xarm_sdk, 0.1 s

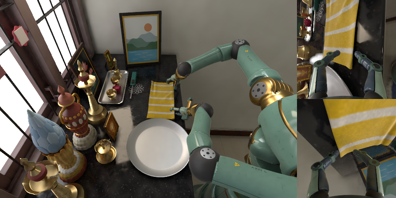R 329 -464 21, 24 -42 -87, 96 0 27, 25, tips 0 -19 97, 0 16 97. L 328 -261 23, 58 -50 -65, -75 0 -67, 25, tips 0 20 97, 0 -16 97. Camera 421 257 644, 4 -69 -72, -100 -4 -1
right.set_servo_cartesian([329.5, -464.1, 21.4, 163.0, 24.1, 82.7])
right.set_gripper_position(254)
right.move_thumb(0.0, -19.4, 96.8)
right.move_index(0.0, 16.4, 96.7)
left.set_servo_cartesian([328.2, -260.6, 22.7, -134.2, -21.8, -111.0])
left.set_gripper_position(256)
left.move_thumb(0.0, 19.9, 96.8)
left.move_index(0.0, -16.1, 96.9)

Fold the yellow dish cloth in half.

right.set_servo_cartesian([327.0, -460.0, 40.3, 163.8, 24.2, 86.0])
right.set_gripper_position(282)
right.move_thumb(0.0, -19.4, 95.8)
right.move_index(0.0, 18.4, 96.7)
left.set_servo_cartesian([321.0, -255.7, 42.8, -135.7, -22.4, -110.4])
left.set_gripper_position(335)
left.move_thumb(0.0, 26.9, 97.8)
left.move_index(0.0, -15.5, 96.4)
